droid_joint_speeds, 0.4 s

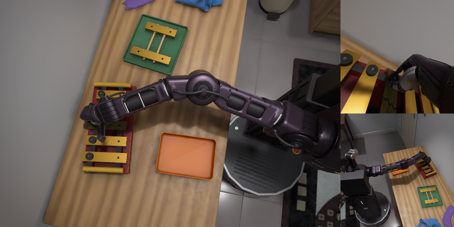R joints 15 105 -44 50 96 -46 51, 258 -781 85, 13 0 -99, 3 -100 1, 11, tips 13 22 104, 12 55 105, 6 37 56, -8 33 50, -18 33 46. Torso joints 481. Base. Camera 315 -458 892, -23 -10 -97, -37 93 -1

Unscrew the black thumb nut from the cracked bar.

[0.53, -0.06, -0.28, 0.01, 0.31, 0.18, -2.42, 1.00, 0.000, 0.000, 0.000, 0.000, 0.003, 0.002, 0.000, 0.000, -0.004, 0.000, 0.001, -0.003, -0.001, 0.003, -0.005, 0.000, 0.000, 0.000, 0.000]
